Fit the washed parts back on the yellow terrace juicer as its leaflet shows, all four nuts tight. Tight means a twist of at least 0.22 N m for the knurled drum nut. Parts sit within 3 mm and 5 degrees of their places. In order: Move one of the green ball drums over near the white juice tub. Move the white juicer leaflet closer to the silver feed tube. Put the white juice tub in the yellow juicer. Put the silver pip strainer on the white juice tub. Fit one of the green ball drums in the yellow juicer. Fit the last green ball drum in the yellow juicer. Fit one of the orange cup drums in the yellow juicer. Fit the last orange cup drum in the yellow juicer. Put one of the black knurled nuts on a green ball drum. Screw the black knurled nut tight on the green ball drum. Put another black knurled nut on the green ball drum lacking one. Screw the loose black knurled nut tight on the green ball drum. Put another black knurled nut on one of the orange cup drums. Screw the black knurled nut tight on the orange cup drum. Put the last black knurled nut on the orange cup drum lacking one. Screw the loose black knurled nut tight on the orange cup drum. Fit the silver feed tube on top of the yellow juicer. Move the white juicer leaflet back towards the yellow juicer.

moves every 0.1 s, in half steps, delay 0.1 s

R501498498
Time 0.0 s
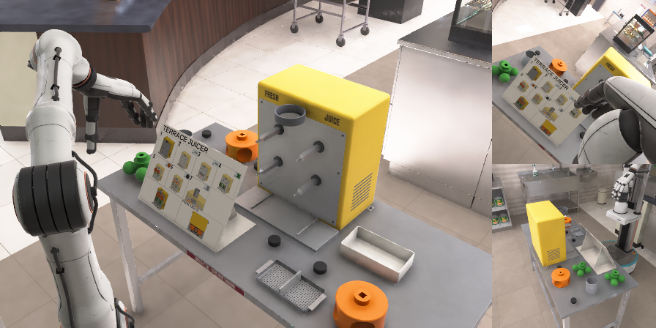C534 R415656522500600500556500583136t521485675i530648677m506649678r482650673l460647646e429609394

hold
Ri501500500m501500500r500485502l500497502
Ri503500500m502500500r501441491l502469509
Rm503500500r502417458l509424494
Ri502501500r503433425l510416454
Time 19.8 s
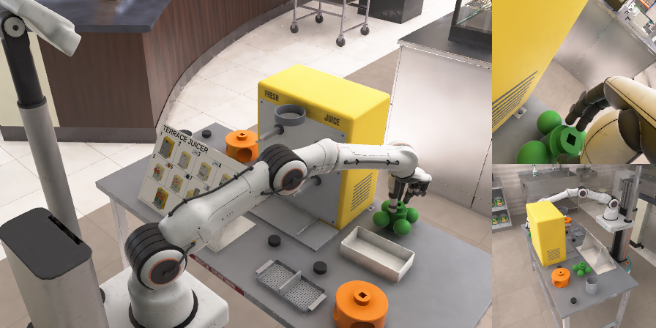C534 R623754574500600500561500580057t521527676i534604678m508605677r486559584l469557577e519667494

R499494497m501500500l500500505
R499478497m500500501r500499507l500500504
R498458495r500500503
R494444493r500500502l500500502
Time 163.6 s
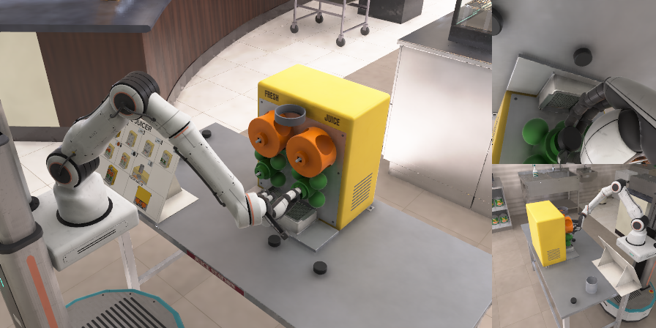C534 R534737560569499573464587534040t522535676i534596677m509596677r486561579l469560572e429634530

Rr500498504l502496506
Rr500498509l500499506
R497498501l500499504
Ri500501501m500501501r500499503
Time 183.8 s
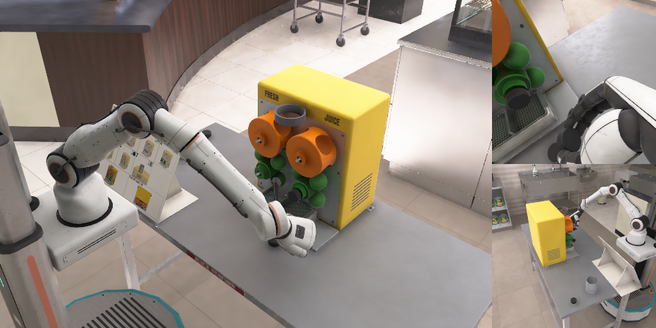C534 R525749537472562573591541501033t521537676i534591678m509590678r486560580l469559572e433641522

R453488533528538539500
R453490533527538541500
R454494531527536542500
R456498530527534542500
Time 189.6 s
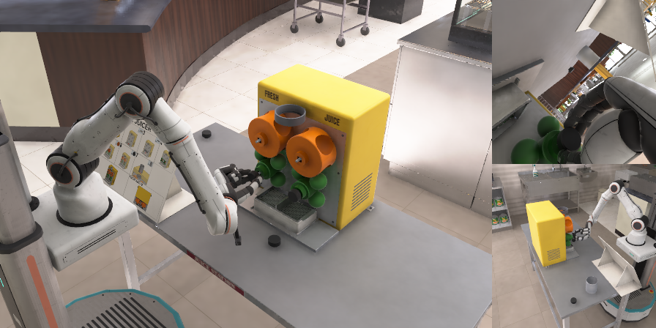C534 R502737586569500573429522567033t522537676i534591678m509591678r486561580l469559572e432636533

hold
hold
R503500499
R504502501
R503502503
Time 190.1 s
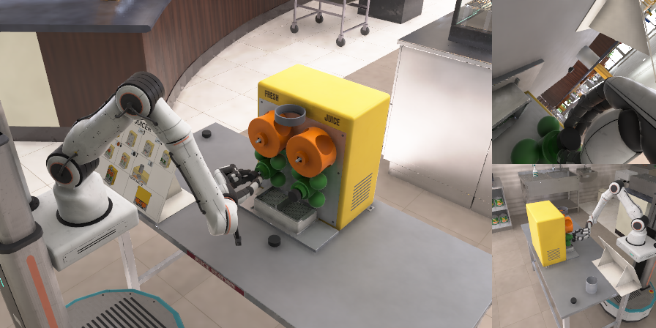C534 R503738586569500573429522567033t522537676i534591678m509591678r486561580l469559572e432636533

R500500504
hold
R499498502
R501496503
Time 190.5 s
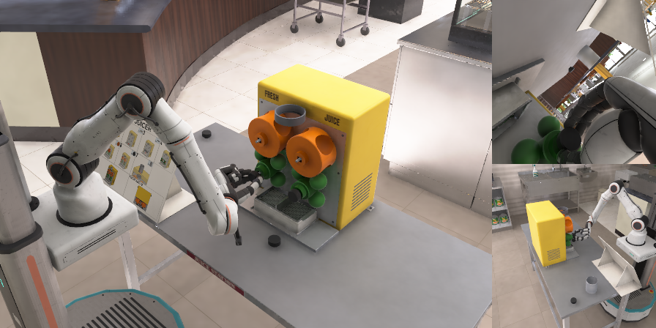C534 R503738587569500573429522567033t522537676i534591678m509590678r486561580l469559572e432636533

R501496503
R502496501t500512498i499492498m499494498
hold
R503498499t500513497
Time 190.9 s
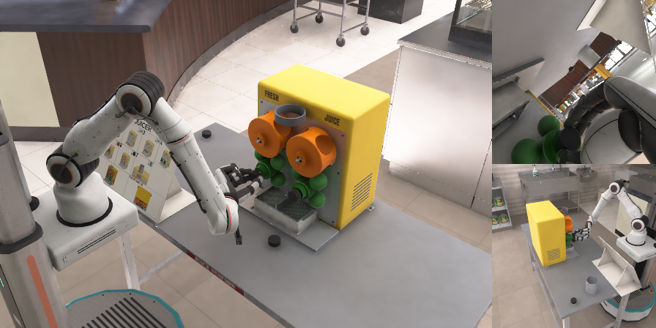C534 R503737587569500573429522567033t522537677i534591678m509590678r486561580l469559572e432636533

R504498500t501515496i498491497m500493497
R504500500
R504500501t501513497i498490497m500492497
R501500503
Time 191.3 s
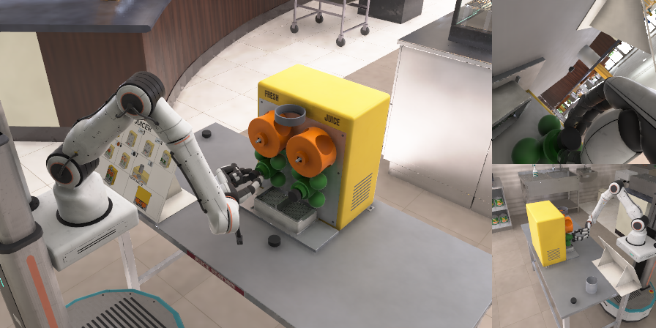C534 R504737587569500573429522567032t522538676i534592678m509591678r486561580l469559572e432636533

R499498502
hold
hold
Rt501510498i499492498m500494498
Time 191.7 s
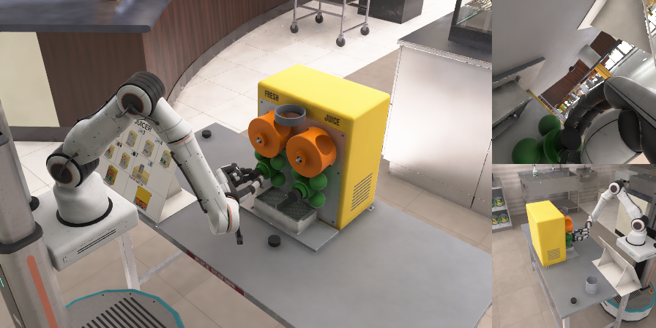C534 R504737588569500573429522567033t522538676i534592678m509591678r486561580l469559572e432636533

Rt500503499i500497499m500498499
Rt500499500i500501500m500501500
Rt500499500m500501500
Rt500499500i499502500m500502500
Rt500498500i500502500m500502500
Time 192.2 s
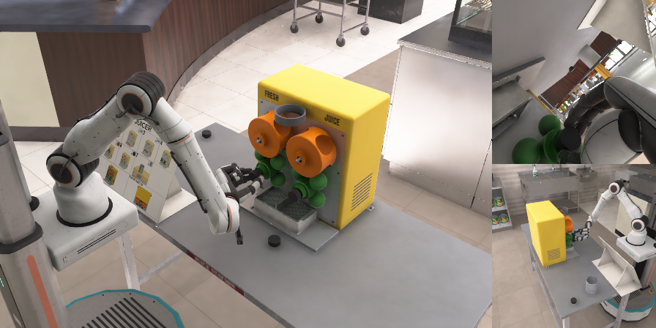C534 R504737587569500573429522567036t522536676i534594678m509593678r486561580l469559572e432636533

Rt500494500i500507500m500507500r500499502l500499502
Rt500490500i500513499m500513500r500496505
Rt500493500i500510499m500510500r500497509l501497507
Rt500497500i500504500r500499506l501498505
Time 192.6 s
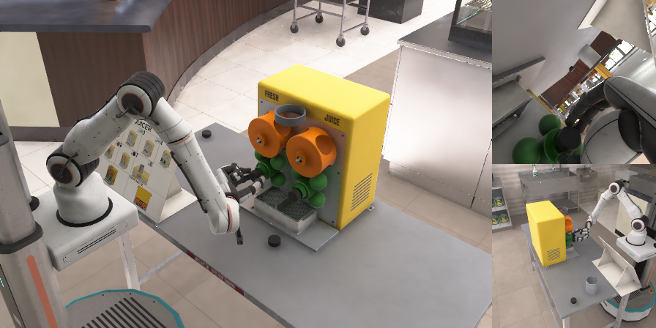C534 R504737587569500572429522567055t521528676i534604678m509603678r486558583l469558574e432636533

R500502500r500500503l502497505
R509514488r500500503l501498504
R514518480
R510486485r500500503l500500502
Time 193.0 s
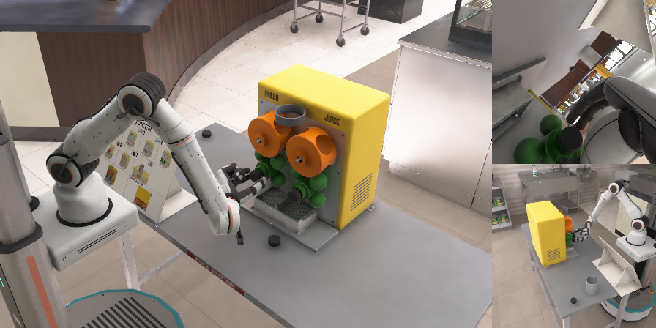C534 R505739586569500573429522567058t521527676i534606678m509606678r486557590l470554581e434638532

R501444496r500500503l500501502
R503434497r500500503
R512444490l500501502
R526462476i499493499
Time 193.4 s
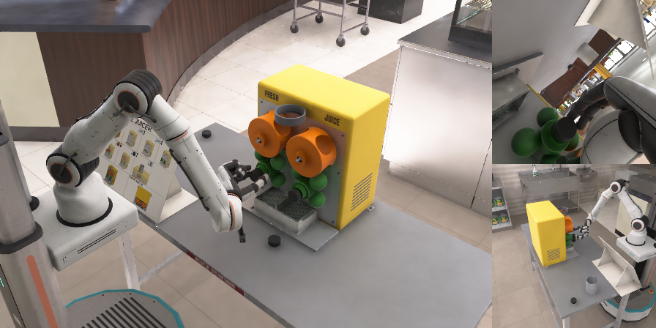C534 R506730585569501573429522567061t521527676i534612679m509606678r486557593l469555584e428632533

R536482469i500491499
R536508469i501489499
R532530474
R519544484i502500500
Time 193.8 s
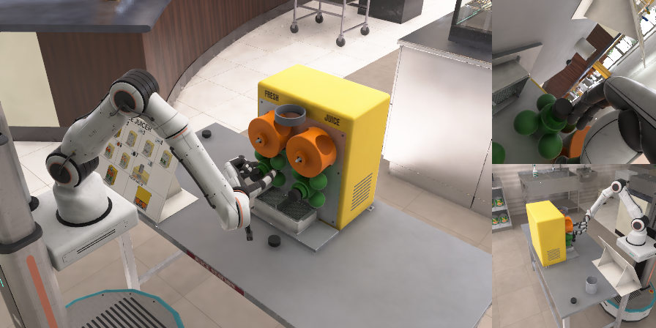C534 R513728578568500573429521567055t521527676i532599677m509606678r486557594l469555585e432636530

R510546491i501503500
R503550497i501504500
R500556506i500504501
R486548518i500503501m502510503
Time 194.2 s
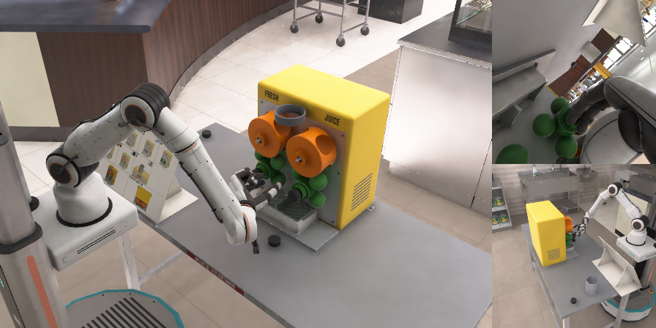C534 R516737575568500573429521567052t521527676i534603677m508597675r486557594l469555585e437644527

R475536531m502513503
R468512539m502515504
R466494543m501516504
R471468536m500516504
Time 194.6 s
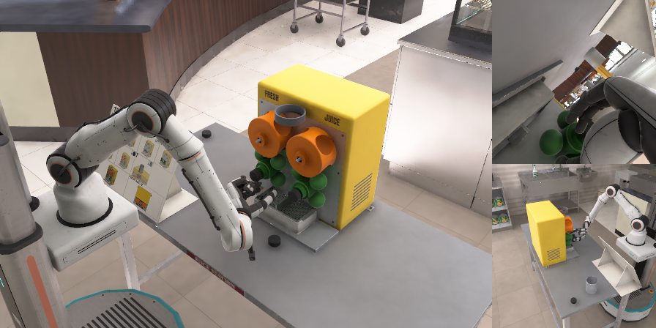C534 R511745580568500573429523567055t521527676i534605678m512601676r486557594l469555585e437643529

R479450526m499508502
R487448512m497500500
R491450507m497497500
R501450498m498492498
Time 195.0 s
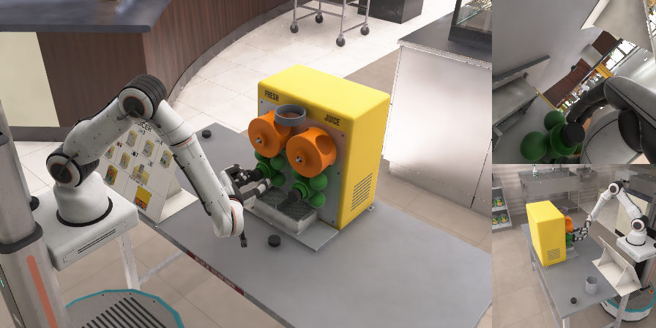C534 R507735585569501572429523567064t521527676i535610679m510615680r486557594l469555585e431635533

R513452488i498494499m500492498
R526462476i498491499
R534480468i498486499
R537506465i500485498
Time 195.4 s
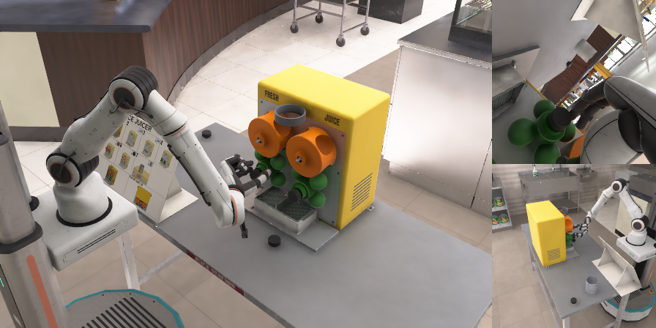C534 R509727583569500573429522567062t521527676i532615679m509606678r486557594l469555585e429633532

R532530467i501486498
R521548478
R511550489i502501500
R503552497i502504501
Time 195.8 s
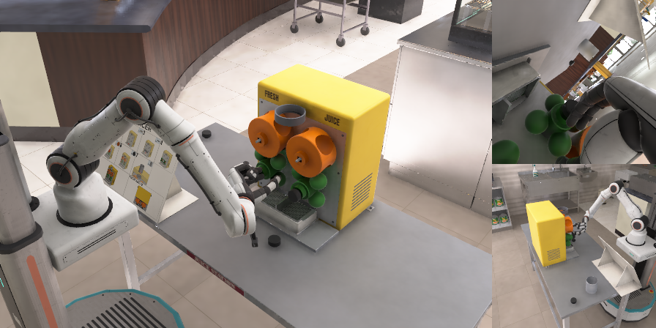C534 R515732576568500573429521567053t521527676i532598676m508603677r486557594l469555585e435640528

R498556506i501506501
R486550518i500505501m502510503
R478536530i500503501m502513504
R469514537m501515504
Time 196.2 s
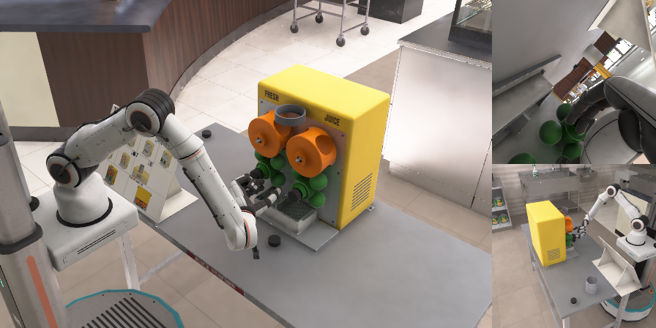C534 R514743577568499573429522567052t521527676i534604678m509597675r486557594l469555585e439645527

R465492542m500516504
R470462540m500517504
R475438531500502500500m498509502
R473424526494500493500m497500501
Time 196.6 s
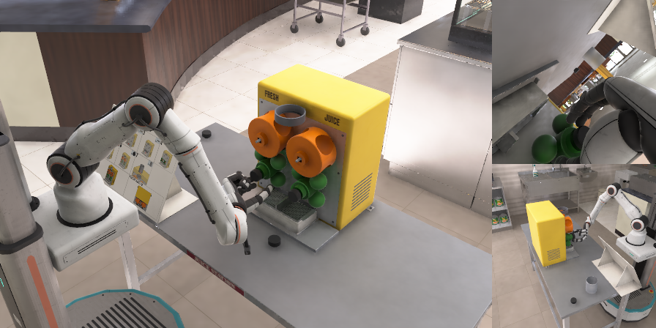C534 R508740585569500572430523567062t521527676i534605678m511615680r486557594l469555585e433637532

R467426530487500484500m498494499
R464474533482498480500m499491498
R464538531481498482500m500493498
R493578508488498487500
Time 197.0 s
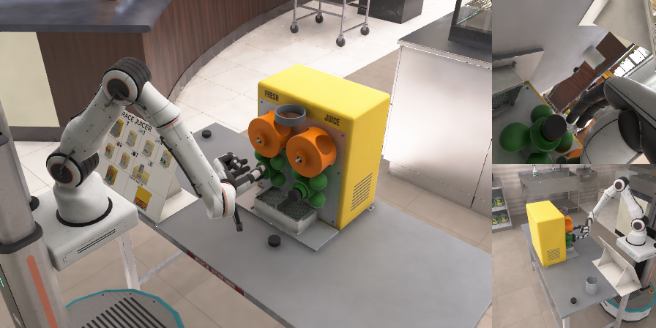C534 R501731591569500572433538564059t521527676i534606678m509608678r486557594l469555585e424627538

R520586482491498490500
R539568459487500489500m500499500
R543534455482500485500t504507500
R533480465479500481500t501502500
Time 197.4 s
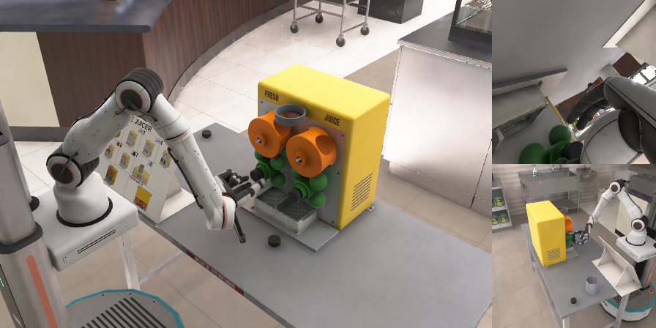C534 R506746586569499573438550560058t521526676i534605678m509606678r486557594l469555585e432636534

R512440485481502482500
R484420513483502487500t499500500
R460424536488502491500
R451444550488502487500m499492498
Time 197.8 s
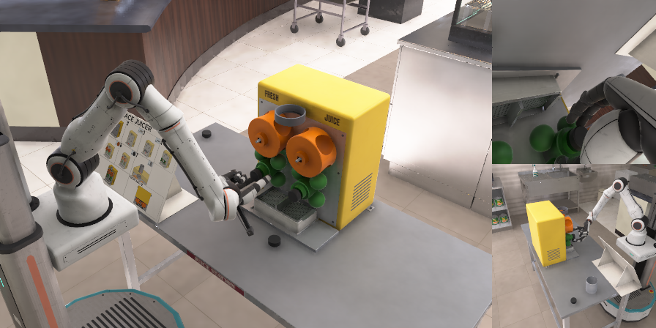C534 R507735585569500573444565552061t522528676i535608679m509612679r486557594l469555585e418623539

R449480549485500483500m500496499
R465526529482498480500i499496499m500499500
R492560503484498481500m500501500
R527570474488498487500i500501500
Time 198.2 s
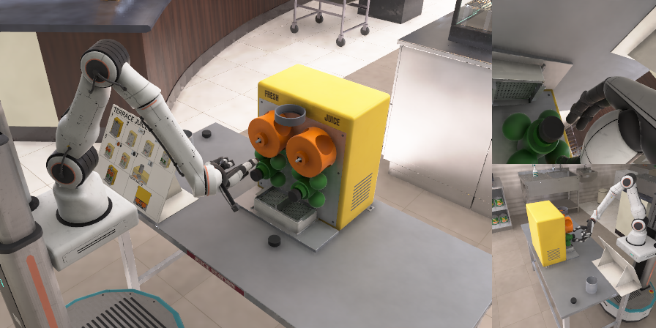C534 R499734593569499572454577544056t521527676i534605678m509605678r486557594l469555585e413620544

R544558457488500491500i500501500m500501500
R531512469485500490500t505504500
R503468497483500487500t505507500
R493460506489502489500t503504500
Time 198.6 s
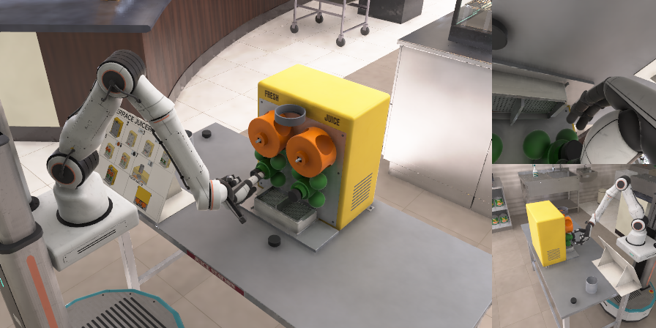C534 R505741587568499573462585536058t521526677i534606678m509606678r486557594l469555585e416622542

Rt501501500
Rt499499500
hold
Rt499502500i500498500m500498500
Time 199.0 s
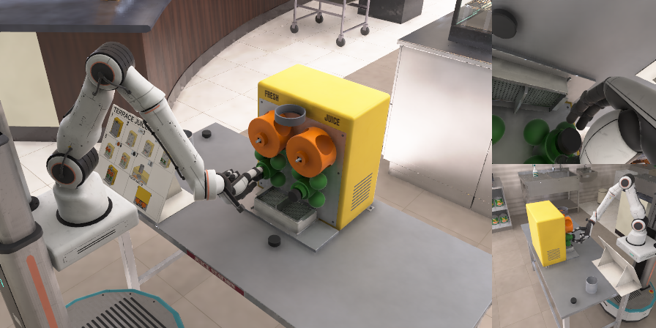C534 R505738588569500573465588534057t522528677i534606678m509606678r486557594l469555585e413620543

Rt500505500i500496500m500496500
Ri500496500m500496500
Rt500504500i500496500m500496500
Rt500504500i500496500m500496500
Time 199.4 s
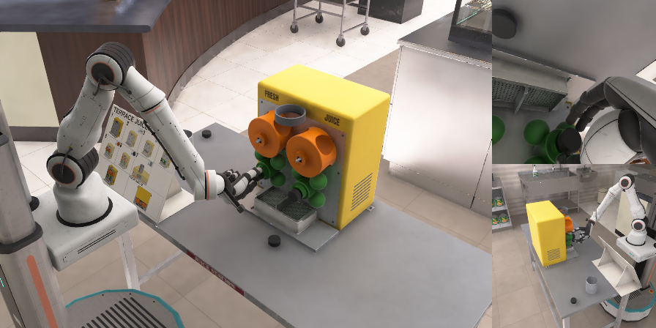C534 R505738588569500573465587534048t522532677i533601678m509601678r486557594l469555585e413620543

Ri500496500m500496500
Rt500504500i500496500m500496500
Rt499504500i500496500m500496500
Rt499504500i500496500m500496500
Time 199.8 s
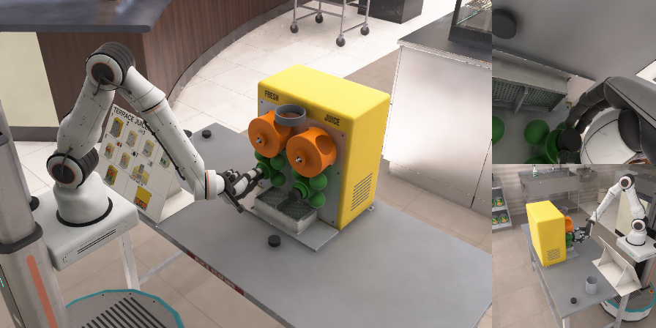C534 R505738588569499573465587534038t522536677i533596678m509596678r486557594l469555585e413620543

Rt500499500i500496500m500496500
Ri500496500m500501500
Rt500502499i500501500m500499500
Rt501513497i499496499m500495498r500500498l501500498
Rt501521495i499492498m500491497r500500496l501501496
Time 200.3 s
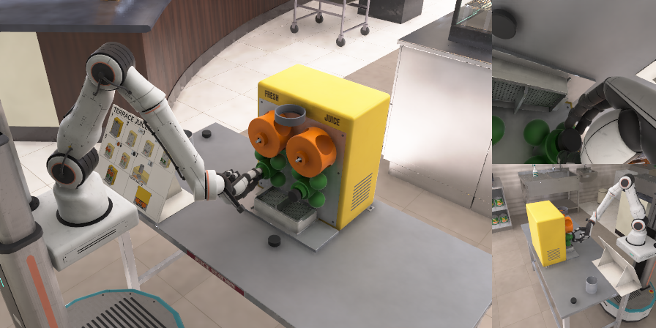C534 R505738588569499573465587534035t522537676i533593678m509594678r486557594l470555584e413620543

Rt501521495i499490497m500490496r500500496
R497500501501500503500r500500496l501501496
R497500501504500506500t502521495r500500496l501501497
R498498499511500511500t502520495i499492498m499491497r500500496l501501497
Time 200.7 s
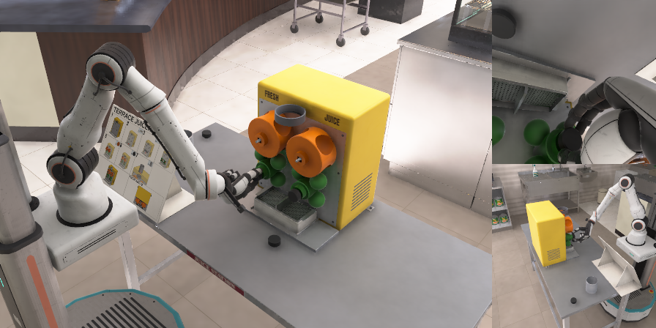C534 R505738588569500573463586535033t521538676i534591677m509593677r486557588l470557579e414620543

R498500499515500517500t502523494i498491498m499490497r500501496l500501497
R498500499520500521500t502525493i498489497m499488496r500501496l500501497
R497498501525500525500t503528492i498488497m500487496r500501496l500501497
R497498501527500525500i498488496r499501496l500501497
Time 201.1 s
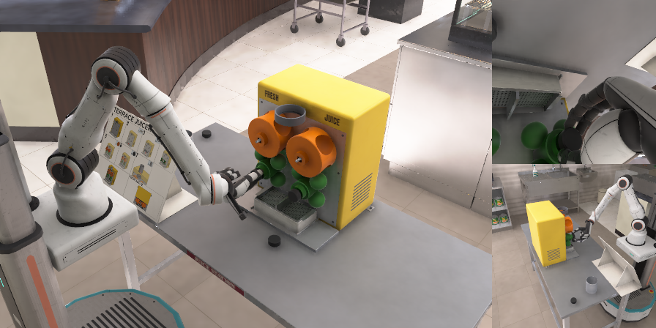C534 R505738588569500572451574546032t522539676i534592678m508593677r486558583l470558575e418623541

R498500499529500526500r499501497
R498500499529500526500t502527492r499502498l500501498
R498498499527500525500
R498498499527500525500
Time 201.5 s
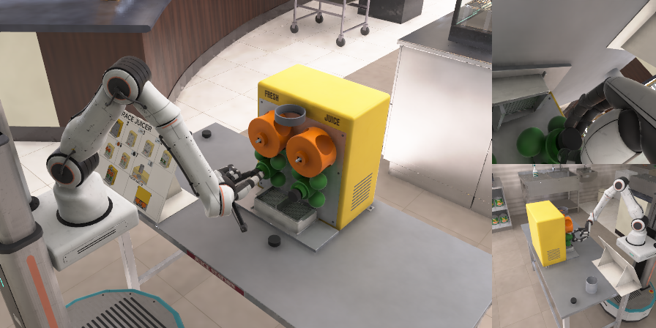C534 R505738588569500572438552559032t522539676i533592677m509593678r486560580l469560572e425629537

R498498499527500525500
R498498499527500525500
R498498499527500525500
R498498499527500525500
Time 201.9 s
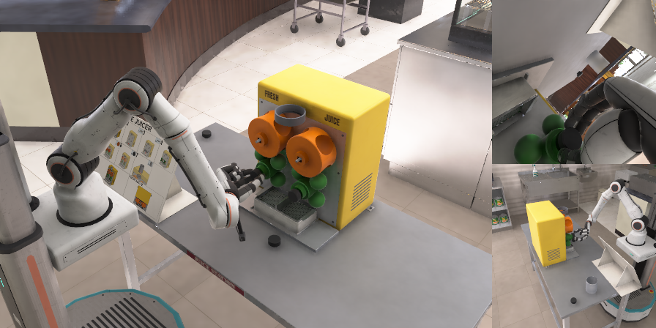C534 R505738588569501572430525567032t522539676i533592677m509593678r485560580l469560572e432635534

R498498499527500523500
R498498499527500525500
R498498499527500525500t501524493i498489497m500488496r500501499
R498498499527502525500t501527492i498487496m499487495
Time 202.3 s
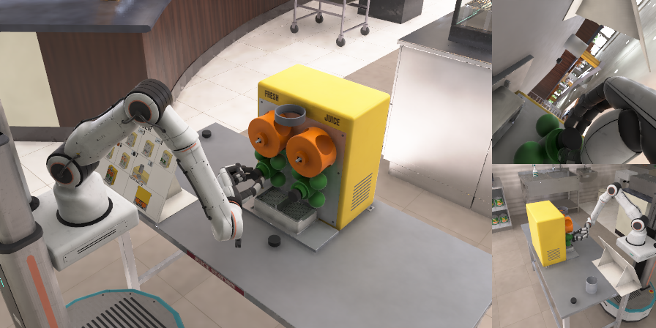C534 R505738588569501573427498569032t522539676i533592678m509593678r486560580l469560572e438642532

R498498499527502525500t501524493i499489497m499488495r500501499
R498498499527500525500t501525492i498488496
R498496499527500525500t501527492i498487496m500487495
R498496499527502525500
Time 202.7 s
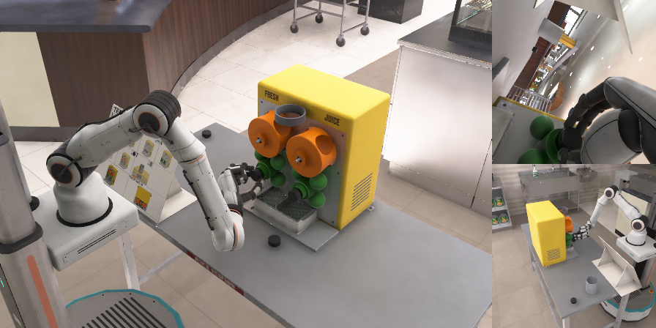C534 R505738588569501573431470566032t522540676i534592677m508593677r486561579l469560572e442649530

R498496499527502525500
R498498499527502525500
R498498499526502523500
R498496499517500513500
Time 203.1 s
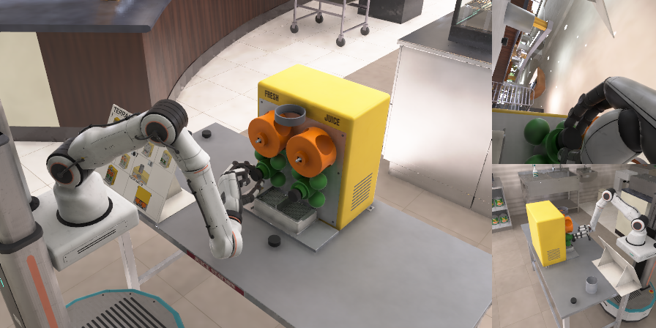C534 R505738588569500572440445558032t522540676i534592677m509593677r486561579l469560572e446655530

R498496499507500505500
hold
hold
Rt500514497i499494499m500493498
Rt499500500i500500501m500499500
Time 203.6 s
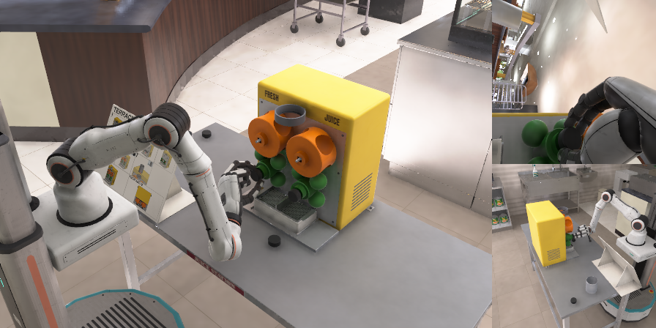C534 R505738588569500572441442556034t522538677i534593678m509594678r486561579l469560572e447657530

Rt500499500i500501500m500501500
R500498500t500499500i500501500m500502500
Rt500499499i500502499m500502499
Rt500498500i500502500m500503500
R498498499t499493500i499508500m500507500r500498505l501498505
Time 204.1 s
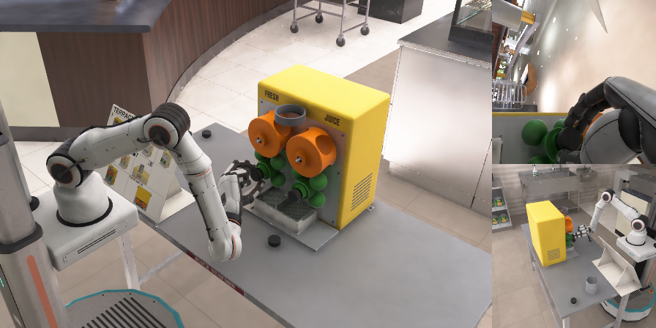C534 R505738588569500572441442556038t522536676i535596678m509596677r486561579l469560572e447656530

Ri499509500l500498504
Ri499506500r500498510l501497508
Ri500501500l500499505
R497498501487500484500m500501500r500500505l500500504
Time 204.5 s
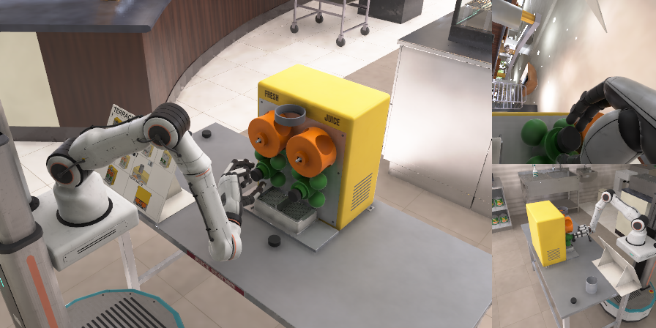C534 R505738588569500572441442556052t522530677i533603678m509603678r486558589l469556580e447656530

R497498501462500460500r500500503l500500502
R497498501443500442500r500500503l501500502
R496498499438500438500l501500502
R496498499438500440500r500499502l501500502
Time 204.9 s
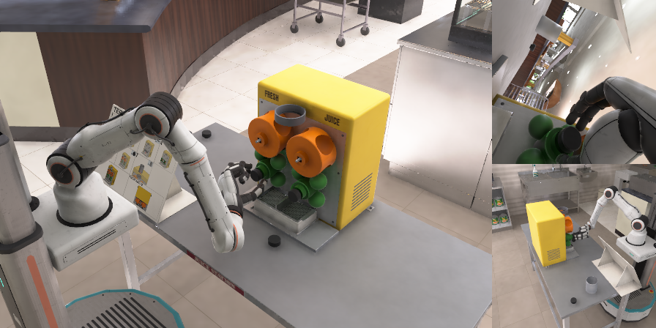C534 R505738588569498572428491569052t521530677i534603678m509603678r486558593l469557583e440645531

R498498499436500439500l500499501
R498498499436500439500l500499501
R498498499436500439500
R496498499436500439500
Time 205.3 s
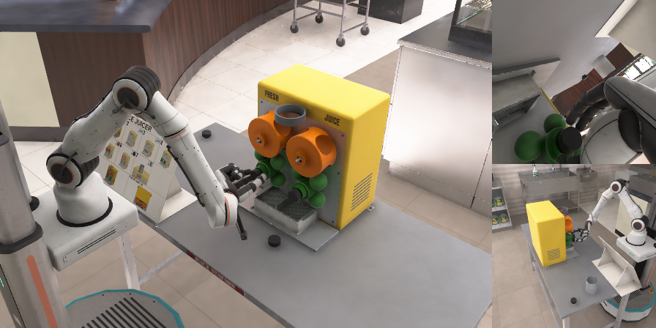C534 R505738588569498573440556558052t521530677i534603678m509603678r486557594l469556584e425629537

R496498500438502440500
R496498500449502455500
R496498500475502482500
hold
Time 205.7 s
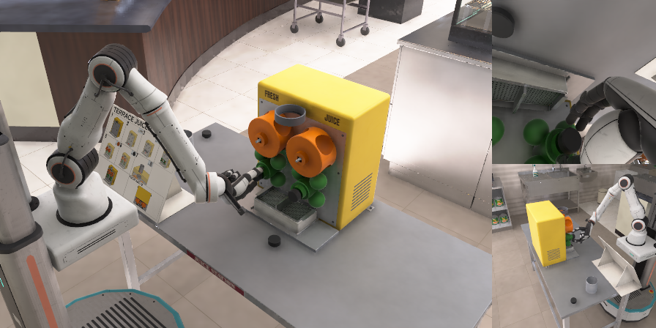C534 R505737588569499573466588534052t521530677i534603678m509603678r486557594l469556584e414620543

hold
R499500502499500502500
hold
hold
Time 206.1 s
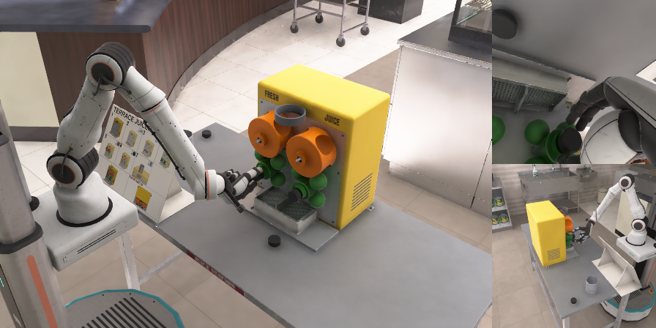C534 R505738588569500573465587533052t521530677i534603678m509603678r486557594l469556584e413620543

Rt500505500i500496500m500496500
hold
Ri500496500m500496500
Rt500504500i500496500m500496500
Ri500496500m500496500
